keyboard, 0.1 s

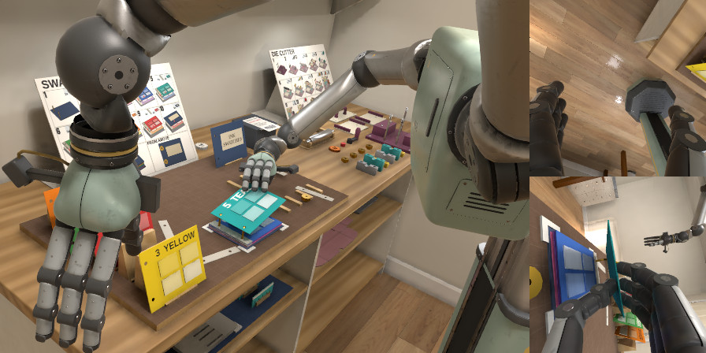R 53 521 1019, -12 4 -99, -11 -99 -2, 0, tips 0 -9 144, 23 7 146, 0 7 147, -23 6 146. L -122 341 409, 0 100 0, 16 0 99, 126, tips 0 76 145, 23 -74 147, 0 -74 147, -23 -74 147. Base. Camera 610, 6 43 90, 99 -14 0

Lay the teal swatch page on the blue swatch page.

R> f1
